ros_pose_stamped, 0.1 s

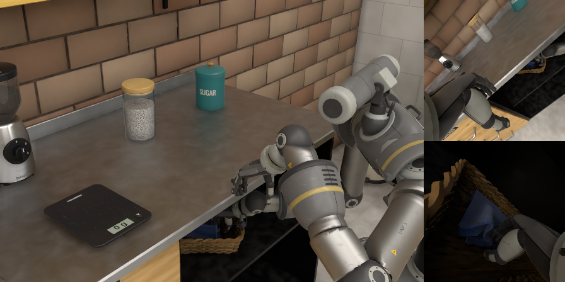R 659 -336 32, 12 -19 -97, 85 -49 21, 24, tips 13 21 105, 18 58 105, 4 57 105, -10 58 102, -23 60 92. L 620 119 462, 0 0 -100, -71 71 0, 57, tips 13 -5 104, 17 -75 106, 3 -74 106, -11 -75 102, -24 -77 91. Camera 794 1092 1093, -6 -89 -45, -100 7 1
right_pose: {position: {x: 0.6592, y: -0.3361, z: 0.0322}, orientation: {x: 0.863, y: 0.491, z: 0.005, w: 0.116}}
right_gripper: {position: 0.0236}
right_thumb: {thumb_x: 0.0126, thumb_y: 0.0213, thumb_z: 0.1046}
right_index: {index_x: 0.0177, index_y: 0.0575, index_z: 0.1055}
right_middle: {middle_x: 0.0037, middle_y: 0.0574, middle_z: 0.1052}
right_ring: {ring_x: -0.0103, ring_y: 0.0580, ring_z: 0.1024}
right_little: {little_x: -0.0231, little_y: 0.0598, little_z: 0.0915}
left_pose: {position: {x: 0.6199, y: 0.1193, z: 0.4624}, orientation: {x: 0.383, y: -0.924, z: -0.001, w: 0.000}}
left_gripper: {position: 0.0573}
left_thumb: {thumb_x: 0.0127, thumb_y: -0.0045, thumb_z: 0.1044}
left_index: {index_x: 0.0174, index_y: -0.0746, index_z: 0.1055}
left_middle: {middle_x: 0.0030, middle_y: -0.0742, middle_z: 0.1055}
left_ring: {ring_x: -0.0108, ring_y: -0.0750, ring_z: 0.1018}
left_little: {little_x: -0.0235, little_y: -0.0769, little_z: 0.0911}

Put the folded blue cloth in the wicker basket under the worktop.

right_pose: {position: {x: 0.6601, y: -0.3375, z: 0.0342}, orientation: {x: 0.859, y: 0.499, z: 0.006, w: 0.116}}
right_thumb: {thumb_x: 0.0128, thumb_y: 0.0213, thumb_z: 0.1051}
right_index: {index_x: 0.0179, index_y: 0.0580, index_z: 0.1050}
right_middle: {middle_x: 0.0037, middle_y: 0.0575, middle_z: 0.1052}
right_ring: {ring_x: -0.0102, ring_y: 0.0582, ring_z: 0.1024}
right_little: {little_x: -0.0234, little_y: 0.0600, little_z: 0.0915}
left_pose: {position: {x: 0.6200, y: 0.1193, z: 0.4624}, orientation: {x: 0.383, y: -0.924, z: -0.001, w: 0.000}}
left_gripper: {position: 0.0576}
left_thumb: {thumb_x: 0.0127, thumb_y: -0.0046, thumb_z: 0.1044}
left_index: {index_x: 0.0179, index_y: -0.0750, index_z: 0.1054}
